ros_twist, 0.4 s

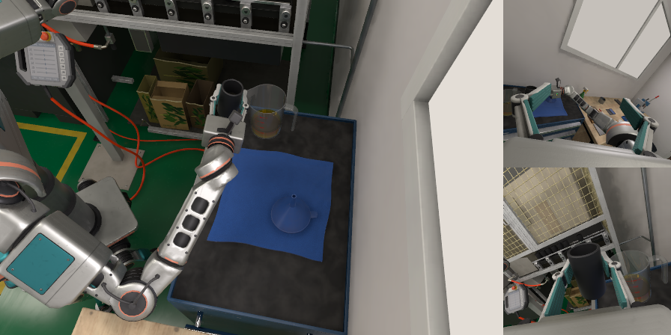R 655 -277 235, 63 77 -11, 74 -64 -21, 58. L 354 -50 531, 20 -98 -7, -95 -21 25, 144. Camera 335 -862 949, 28 43 -86, 83 -56 -1

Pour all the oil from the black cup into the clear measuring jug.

right_twist: {linear: {x: 0.096, y: 0.089, z: -0.032}, angular: {x: 0.15, y: 0.18, z: 0.15}}
right_gripper: {position: 0.048}
left_twist: {linear: {x: 0.000, y: 0.000, z: 0.000}, angular: {x: 0.00, y: 0.00, z: 0.00}}
left_gripper: {position: 0.144}
